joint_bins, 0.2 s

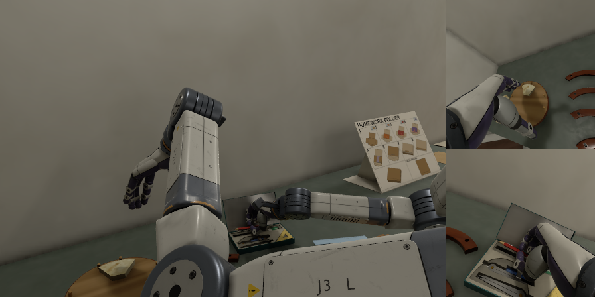R joints 14 33 -22 94 -12 -58 80, 628 -357 786, 43 1 -90, 68 -66 32, 0, tips 18 36 106, 19 53 108, 7 44 68, -10 41 61, -21 40 55. L joints 67 8 -52 84 28 -97 50, 649 5 1016, 0 0 -100, -100 0 0, 96, tips 15 12 123, 21 -106 124, 4 -106 125, -13 -107 122, -28 -104 102. Torso joints 689. Base. Camera 232 476 1296, 48 -84 -26, -87 -49 -4

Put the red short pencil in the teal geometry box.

127 127 128 126 124 131 130 0 128 128 128 128 128 128 128 128 128 128 128 128 128 128 128 128 128 128 128 128 128 128 255 128 128 128 128 128 128 128 128 128 128 128 128 128 128 128 128 128 128 128
